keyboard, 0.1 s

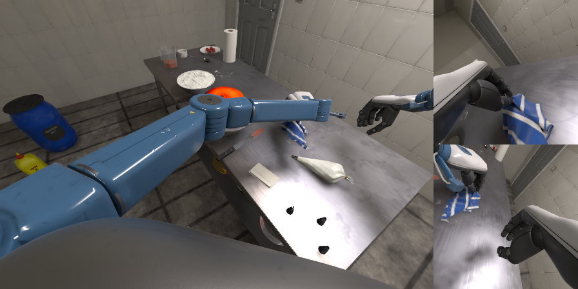R 660 515 559, 0 100 0, -11 0 99, 30, tips 22 41 176, 30 93 178, 6 92 178, -17 93 173, -39 96 155. L 421 577 733, 4 93 38, -8 38 -92, 0, tips 21 -57 177, 30 -75 179, 6 -71 179, -18 -70 173, -39 -73 155. Camera 652, 0 75 67, 100 0 0

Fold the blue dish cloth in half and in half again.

L> d1 f6 w3
